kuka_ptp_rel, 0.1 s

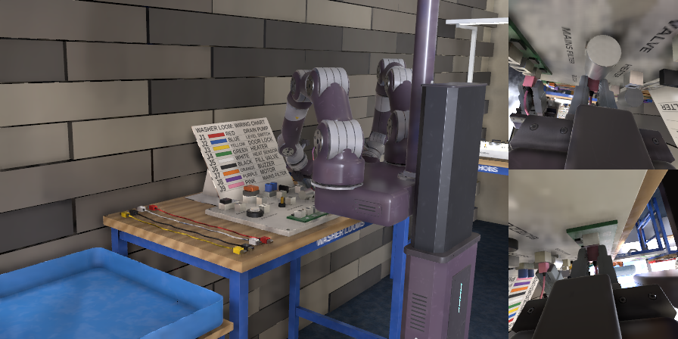R joints 50 37 30 95 -148 -62 -167, 300 -314 44, -1 72 -69, -100 -2 0, 17. L joints -36 35 45 64 80 34 57, 422 -223 46, 1 -69 -73, 100 2 0, 17. Torso joints 738. Base. Camera -652 1317 479, 65 -74 -20, -75 -66 1

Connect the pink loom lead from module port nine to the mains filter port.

R: GRIP(0.0)
L: PTP_REL {A1 0.00, A2 -0.05, A3 -0.05, A4 0.05, A5 -0.06, A6 0.01, A7 0.08}
L: GRIP(0.0)
